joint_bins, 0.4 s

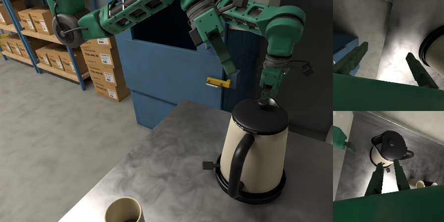R joints -12 -30 20 125 134 98 129, 422 -213 1165, 59 -15 -80, 36 -83 43, 27. L joints -28 31 -16 75 144 111 172, 476 -21 974, 0 0 -100, 0 -100 0, 104. Torso joints 550. Camera 593 -677 1442, -50 62 -61, 82 57 -9

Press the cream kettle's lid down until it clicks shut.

118 113 133 147 114 145 127 197 128 128 128 128 128 128 128 255 128
